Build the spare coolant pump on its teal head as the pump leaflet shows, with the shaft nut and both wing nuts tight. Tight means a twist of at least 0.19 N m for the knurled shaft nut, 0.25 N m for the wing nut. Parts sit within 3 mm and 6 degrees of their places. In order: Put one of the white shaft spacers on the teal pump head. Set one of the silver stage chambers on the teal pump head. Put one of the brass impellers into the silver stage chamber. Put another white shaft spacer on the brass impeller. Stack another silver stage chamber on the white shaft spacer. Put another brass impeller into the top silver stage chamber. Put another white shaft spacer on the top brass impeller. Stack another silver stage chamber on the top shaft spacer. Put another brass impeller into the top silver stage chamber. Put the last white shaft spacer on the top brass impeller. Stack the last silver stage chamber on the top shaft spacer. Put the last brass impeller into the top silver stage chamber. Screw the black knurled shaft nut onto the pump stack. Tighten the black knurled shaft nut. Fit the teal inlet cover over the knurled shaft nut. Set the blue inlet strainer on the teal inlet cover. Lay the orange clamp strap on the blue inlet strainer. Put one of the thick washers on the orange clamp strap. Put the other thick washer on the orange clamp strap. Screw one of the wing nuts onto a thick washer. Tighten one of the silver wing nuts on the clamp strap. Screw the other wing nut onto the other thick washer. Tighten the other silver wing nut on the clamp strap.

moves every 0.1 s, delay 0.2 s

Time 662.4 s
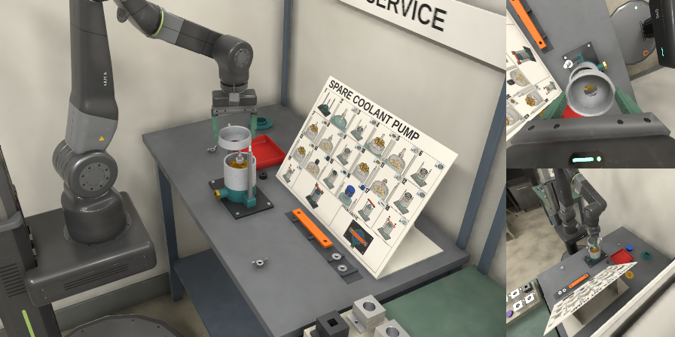C533 R495669547499600500401499488086e429554519

R500507500
R500504500
hold
hold
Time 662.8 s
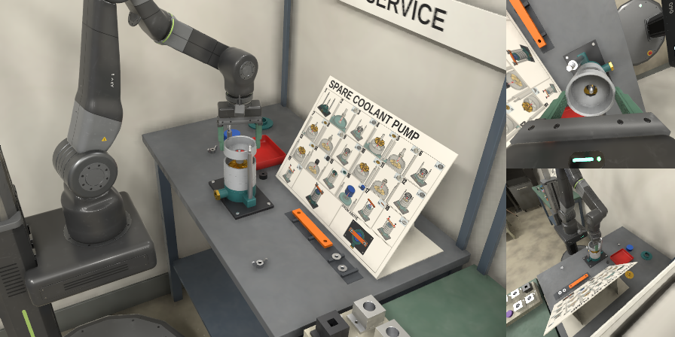C533 R496675548500600500401500488086e432555521

R499499499
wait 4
R499500500
hold
R499500500
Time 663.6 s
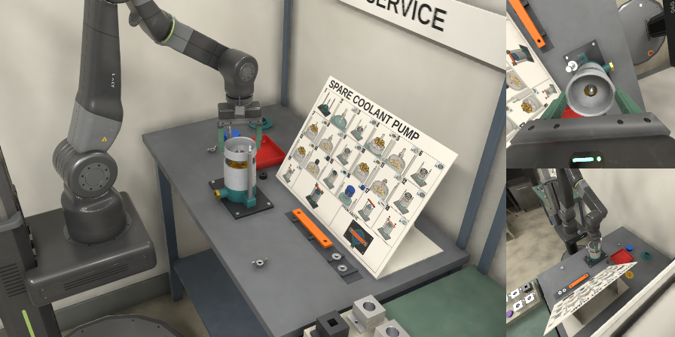C533 R496675548500600500401500488086e432555521

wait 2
R499503500
R499508500
R499511499
R499511499
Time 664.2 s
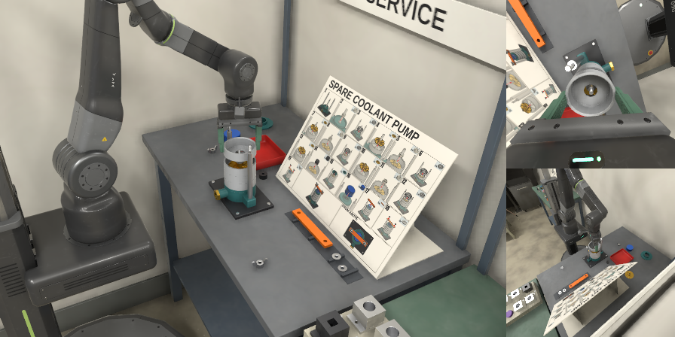C533 R496677548500600500401500488086e433556522

R499509499
R500506499
R500503499
R499500500
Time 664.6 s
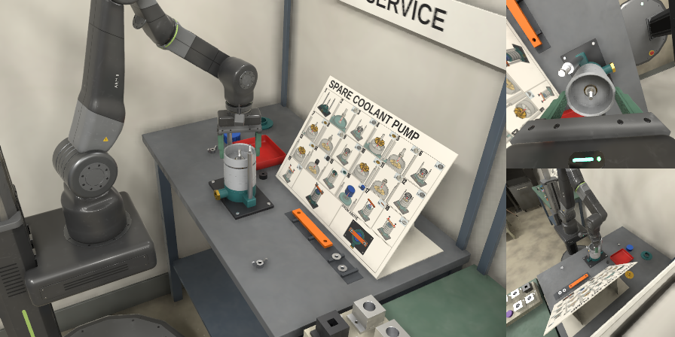C533 R496681548500600500401500488086e436557524

hold
hold
R500500500500500500518
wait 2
R499500499
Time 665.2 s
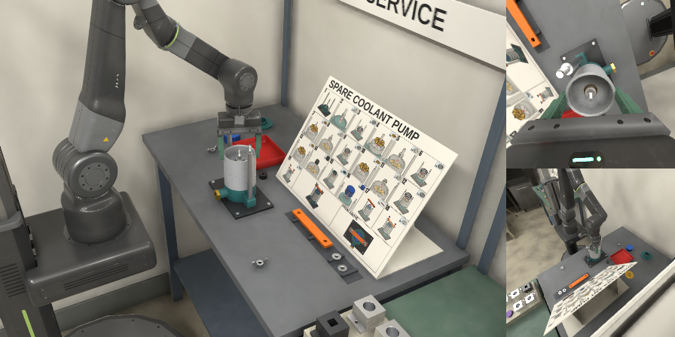C533 R496682548500600500401500488086e436557524

R499498499
R500492499
R500483500
R501470501501502500500
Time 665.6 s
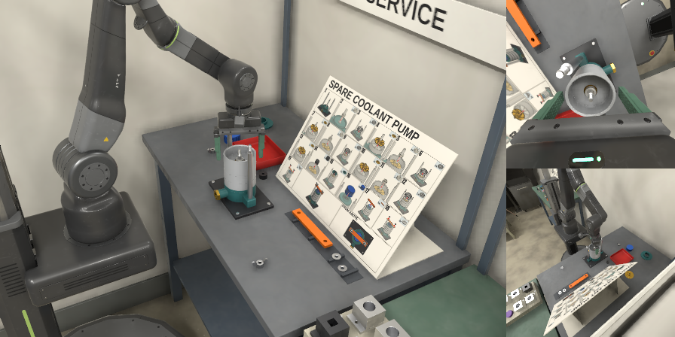C533 R496681548500600500401500488104e435556523

R502459504501505500500
R507455513501510500500
R511459524502515500500
R515474537503520500500
